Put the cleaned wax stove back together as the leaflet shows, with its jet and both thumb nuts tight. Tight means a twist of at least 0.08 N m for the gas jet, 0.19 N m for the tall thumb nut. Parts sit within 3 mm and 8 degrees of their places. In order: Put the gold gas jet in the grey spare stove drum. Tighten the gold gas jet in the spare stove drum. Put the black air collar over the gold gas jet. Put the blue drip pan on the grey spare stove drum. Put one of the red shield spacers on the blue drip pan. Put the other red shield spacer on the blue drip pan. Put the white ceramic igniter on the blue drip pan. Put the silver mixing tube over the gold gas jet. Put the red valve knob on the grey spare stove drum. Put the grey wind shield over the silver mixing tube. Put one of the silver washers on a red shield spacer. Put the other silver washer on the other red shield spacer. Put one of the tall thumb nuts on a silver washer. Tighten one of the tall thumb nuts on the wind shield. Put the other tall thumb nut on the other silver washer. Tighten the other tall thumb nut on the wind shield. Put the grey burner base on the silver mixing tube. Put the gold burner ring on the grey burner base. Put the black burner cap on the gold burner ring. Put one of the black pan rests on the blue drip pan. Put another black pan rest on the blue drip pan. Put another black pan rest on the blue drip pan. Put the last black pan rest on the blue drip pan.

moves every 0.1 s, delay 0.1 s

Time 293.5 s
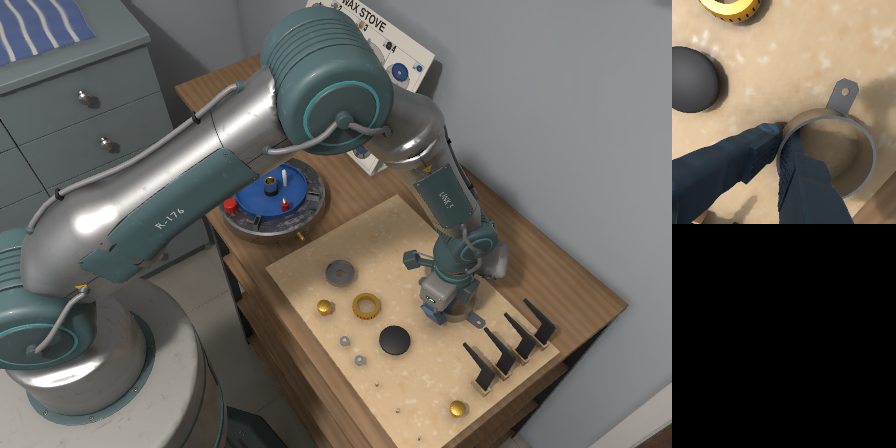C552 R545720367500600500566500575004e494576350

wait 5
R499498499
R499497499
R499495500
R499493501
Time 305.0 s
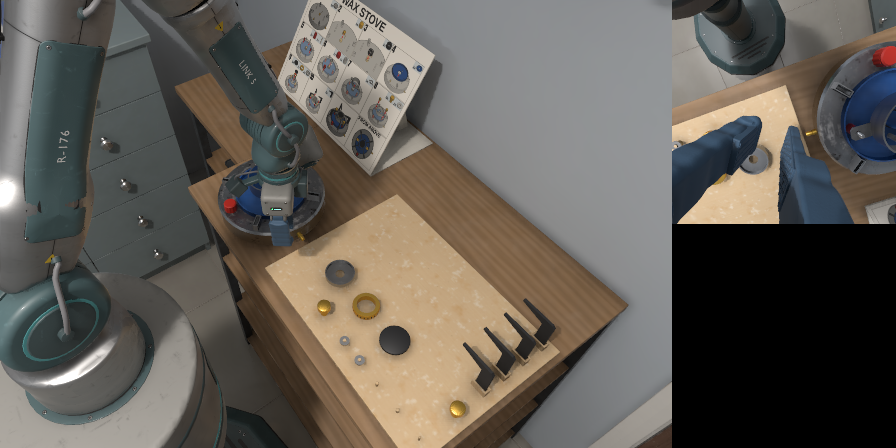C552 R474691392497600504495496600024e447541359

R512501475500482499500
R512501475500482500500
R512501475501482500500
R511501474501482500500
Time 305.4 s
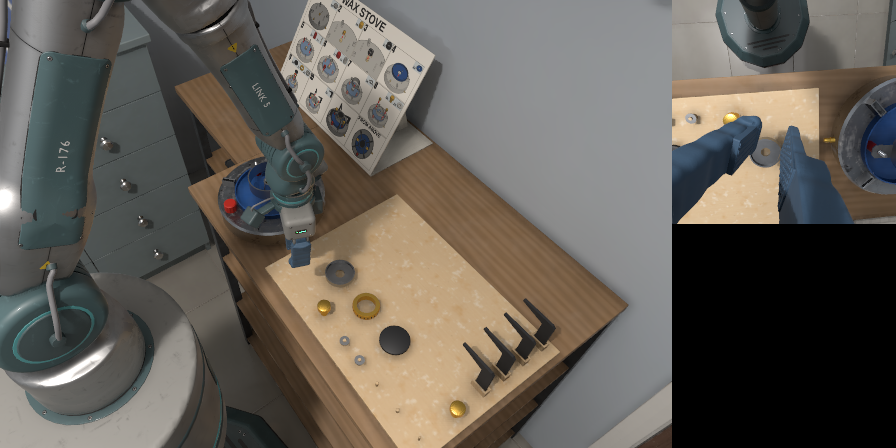C552 R480692382496600505468494595024e451541354

R511501474500482499500
R511502475500482499500
R512502475500482500500
R512501475501482500500
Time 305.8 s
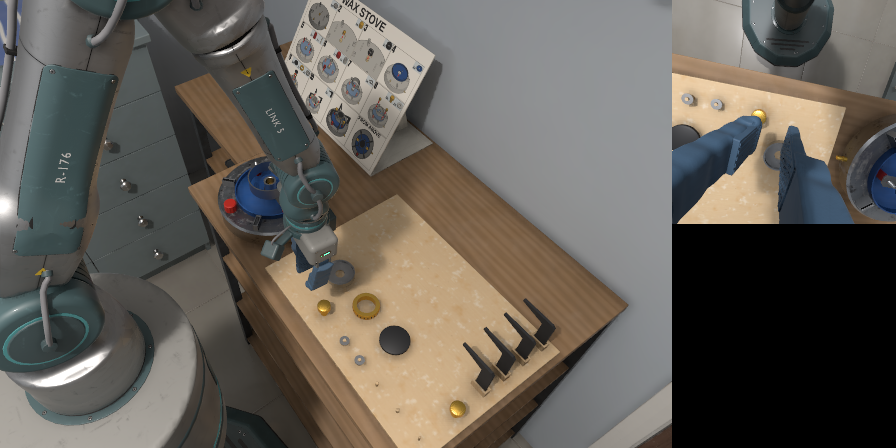C552 R485693371495600505444493583024e455541348

R512501477501482500500
R511502480500482500500
R510503483500482500500
R508506486500482501500
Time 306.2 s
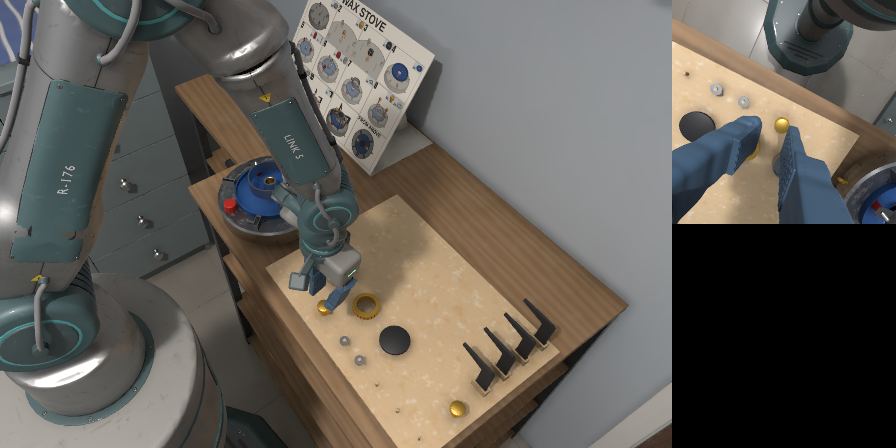C552 R491694362493600505424492564024e460542344

R506508488500482501500
R505510490500482501500
R504510491501483501500
R504510492501483501500
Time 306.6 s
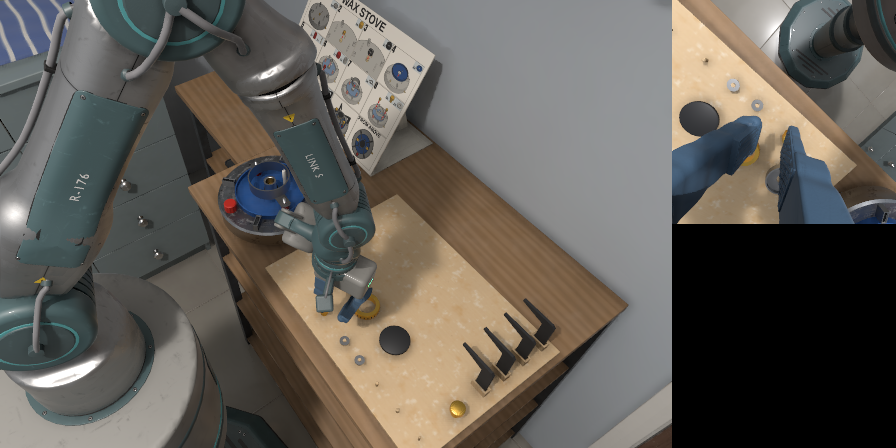C552 R494698357490599504410489542024e466546343

R504510492500482501500
R504511492500482502500
R504510492500482502500
R504510492501483501500
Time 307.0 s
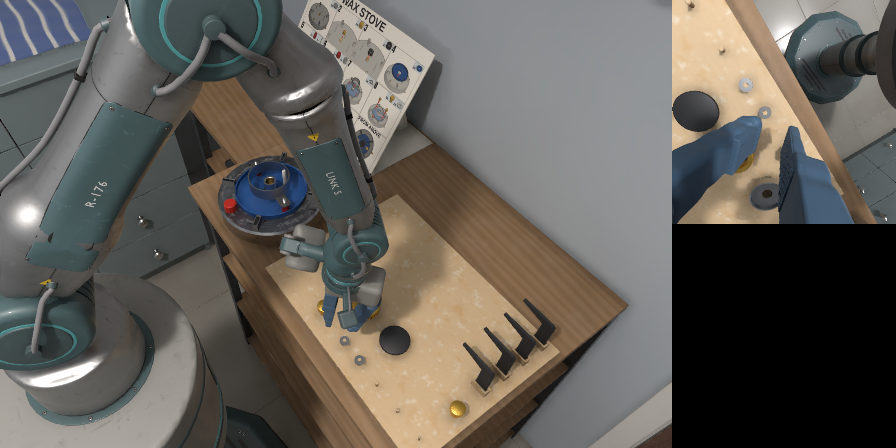C552 R496703354486599501402486516024e473550343

R503511492501483501500
R503512493500485501500
R502514495500488501500
R500515497500490501500
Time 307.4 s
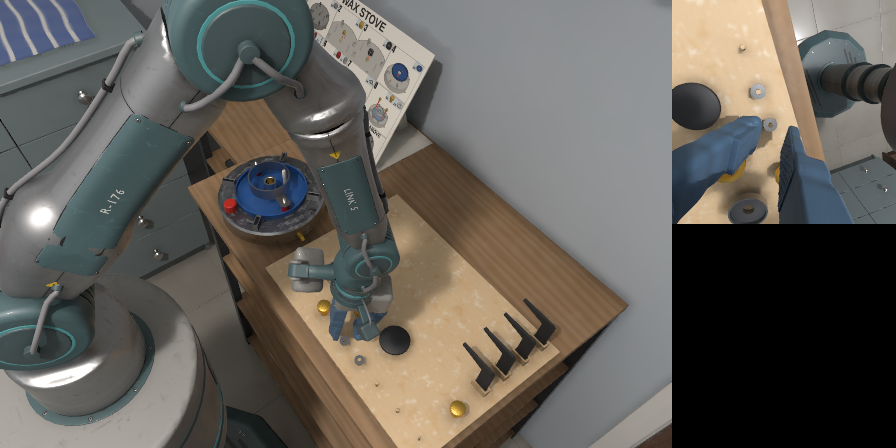C552 R498709351484599499401484493024e478555343

R499514499500493500500
R499510500500496500500
R499506500500498500500
hold
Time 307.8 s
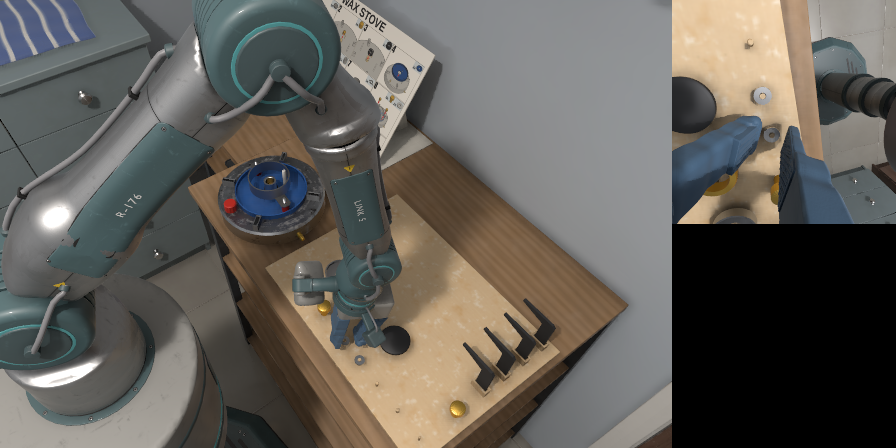C552 R498714351483599498402483486024e482560344

hold
hold
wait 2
R498499501
hold
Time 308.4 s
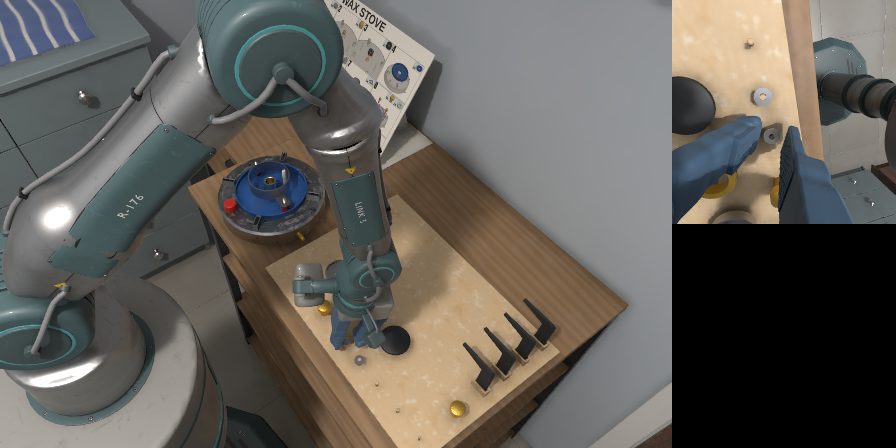C552 R498715351484599498402483486024e482560344

hold
R498499500
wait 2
R499500500500499499500
R499503500
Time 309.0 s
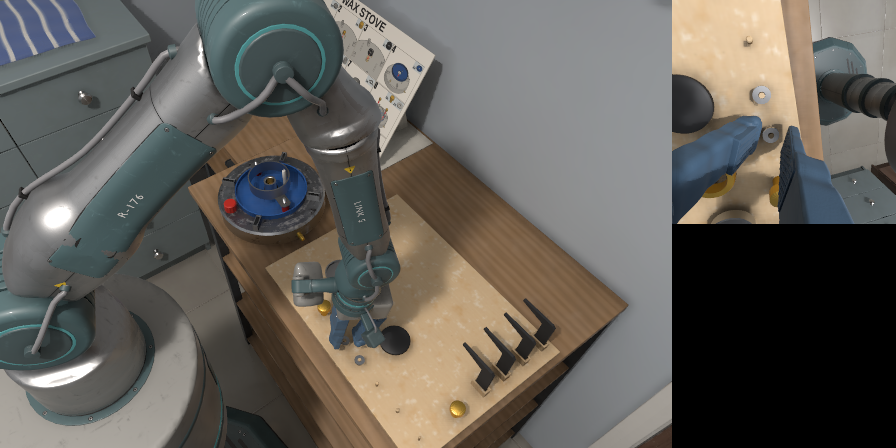C552 R498715351484599498402484486024e482560345

R499506500
R499507500
R499507500500499499500
R499505500
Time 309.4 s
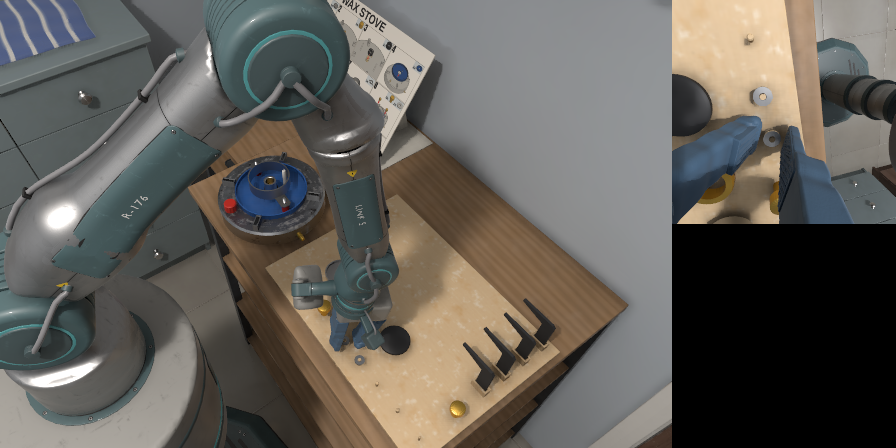C552 R498718351484599498402484485024e484562345

R499503500
R500501500
hold
hold
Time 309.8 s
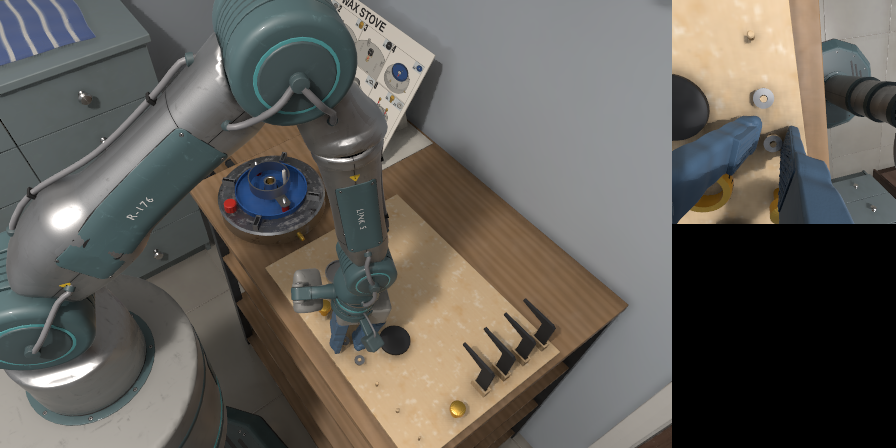C552 R498719351485599498402485484024e485563346

hold
R498499500500500500495
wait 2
R499499500
R499499500500500500496
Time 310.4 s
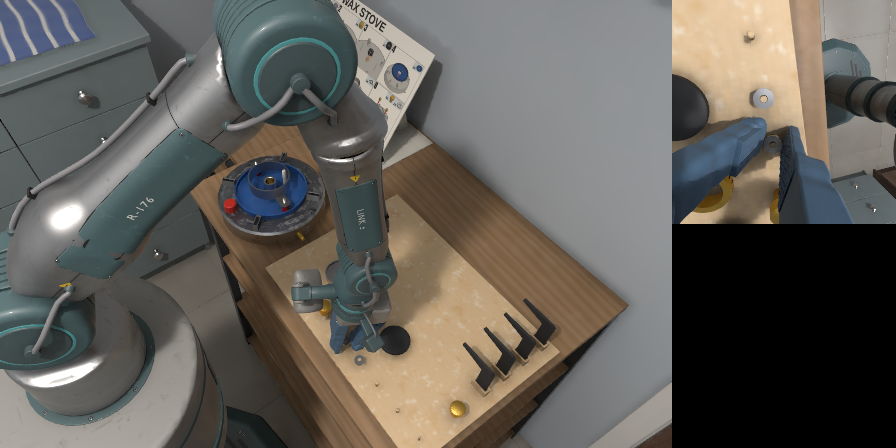C552 R498719351485599498402485484019e485563346

hold
R499499500500500500496
hold
hold
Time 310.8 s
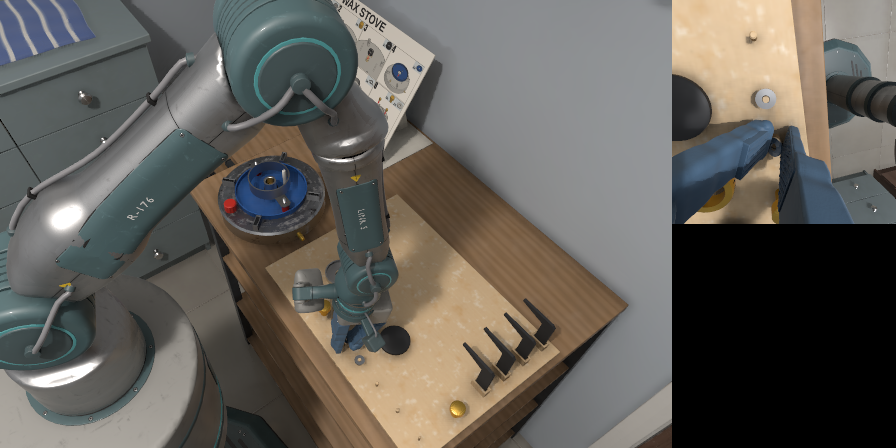C552 R498719351485599498402485484012e485563346

hold
hold
hold
R497500500500500500503
hold
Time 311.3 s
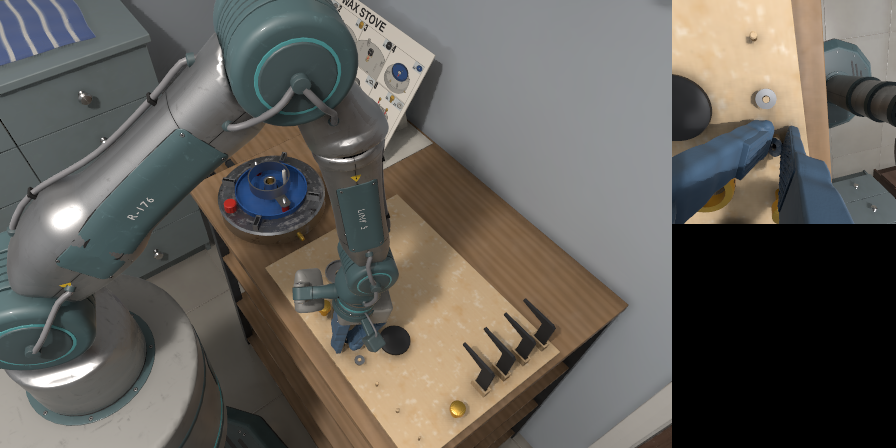C552 R498719351485599498402485484012e485563346

hold
hold
hold
hold
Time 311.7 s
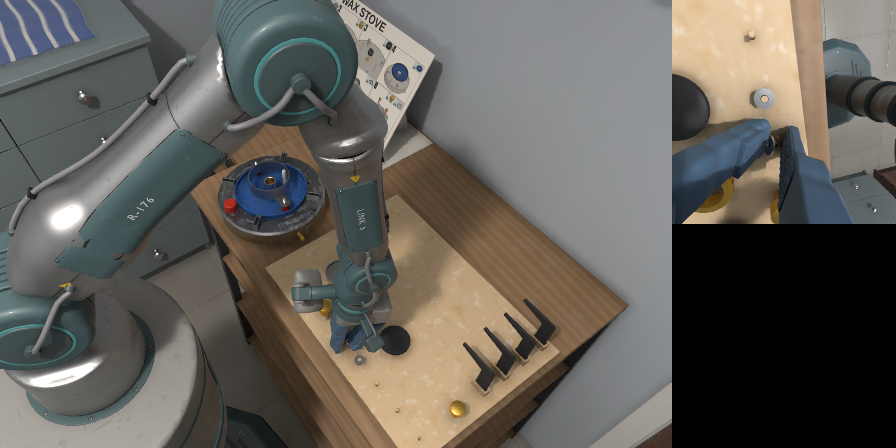C552 R498719351485599498402485484016e485563346

hold
hold
R499498499
hold
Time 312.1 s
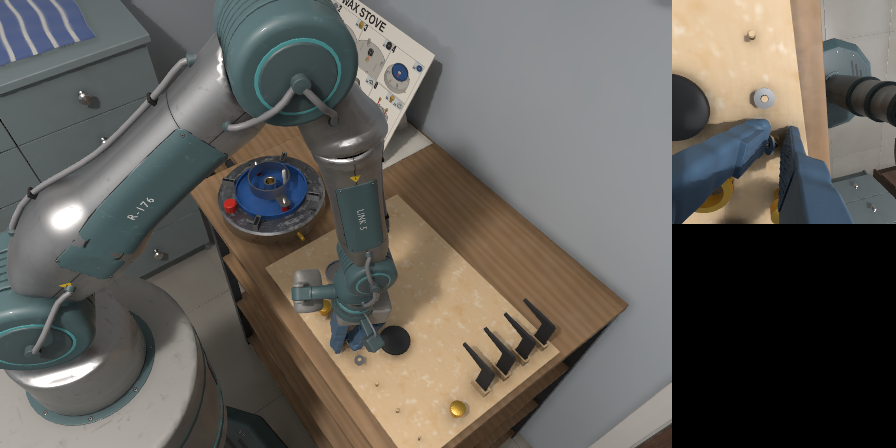C552 R498719351485599498402485484016e485563346

R499498500
hold
hold
hold
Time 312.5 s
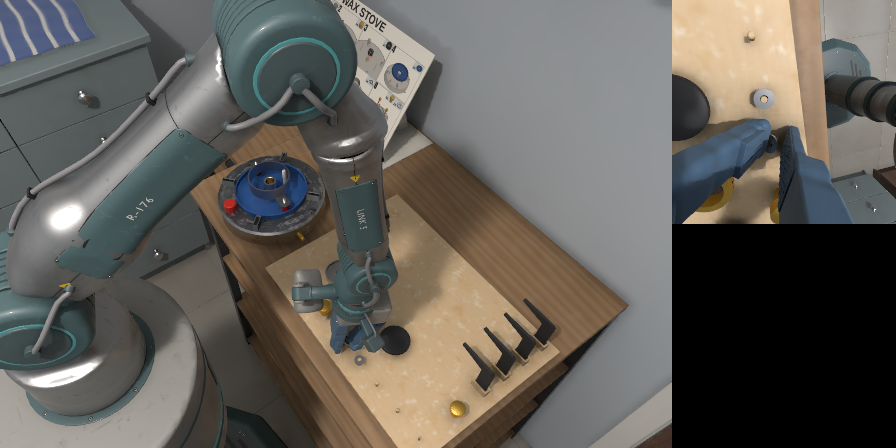C552 R498719351485599498402485484016e485563346

hold
hold
hold
R498499500500500500508
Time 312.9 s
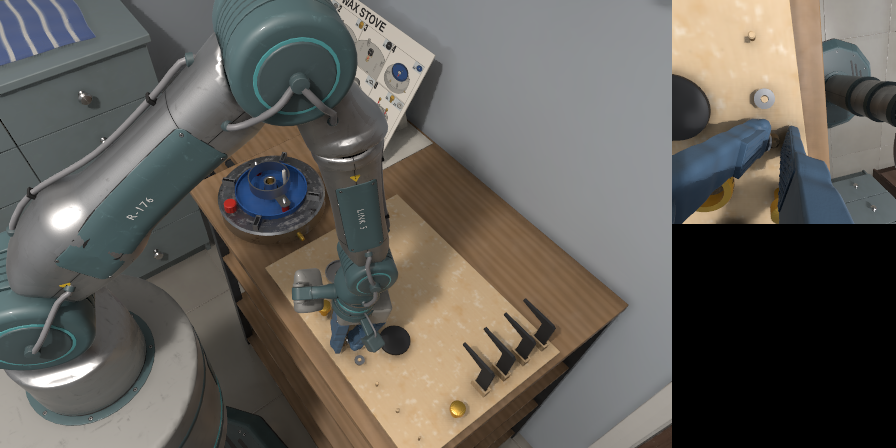C552 R498719351485599498402485484016e485563346

hold
hold
hold
R499498500
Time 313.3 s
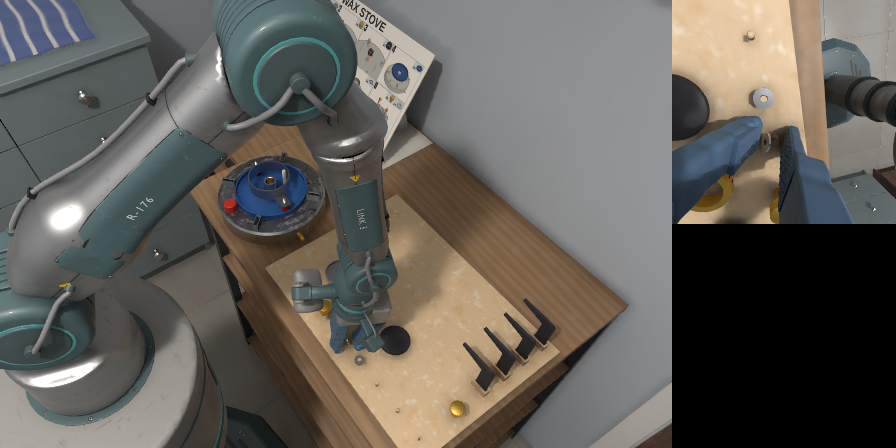C552 R498719351485599498403485484024e485563346

R499496500
R499492500
R499488500
R499487500
